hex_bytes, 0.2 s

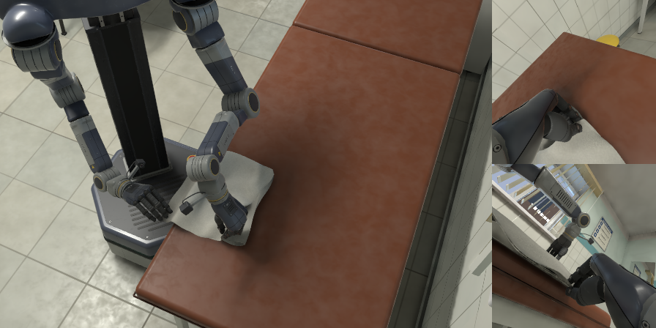R -230 1370 789, 73 40 -55, 32 -92 -24, 1, tips 16 37 125, 22 54 127, 3 52 126, -13 47 121, -27 49 109. L -51 1338 702, -14 99 4, -80 -14 58, 0, tips 15 -36 125, 21 -50 126, 2 -49 126, -12 -47 122, -28 -49 109. Camera 2073, 0 82 57, 100 0 0

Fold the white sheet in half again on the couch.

800800800800800800FFF8008008008008008008008008008008008008008008007DE7977F68018057D1FFF800800800800800800800800800800800800800800800
